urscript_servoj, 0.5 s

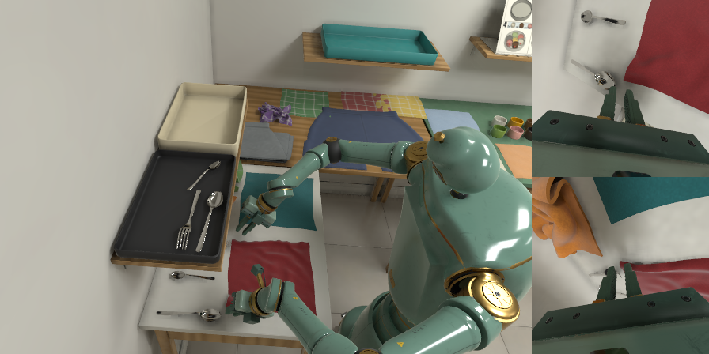R joints 77 36 -75 94 -154 75 133, 646 -141 47, 56 18 -81, -83 12 -54, 16. L joints 107 36 -117 96 67 -50 10, 642 153 48, 58 -18 -80, -82 -14 -56, 16. Torso joints 245. Base. Camera 575 650 1028, 0 -74 -68, -100 -5 5
servoj([1.3505, 0.6204, -1.3039, 1.6382, -2.6883, 1.3141, 2.3204]) # right
rq_move(219) # right
servoj([1.8666, 0.6200, -2.0457, 1.6829, 1.1771, -0.8641, 0.1768]) # left
rq_move(219) # left
set_torso([0.245])
set_base([0.000, 0.000, 0.0000])

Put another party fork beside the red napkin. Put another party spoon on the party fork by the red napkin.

servoj([1.4599, 0.5860, -1.3417, 1.5840, -2.6190, 1.4463, 2.2073]) # right
servoj([1.9572, 0.5866, -2.0857, 1.6744, 1.3149, -0.9436, 0.1206]) # left
set_base([0.000, 0.000, -0.0001])
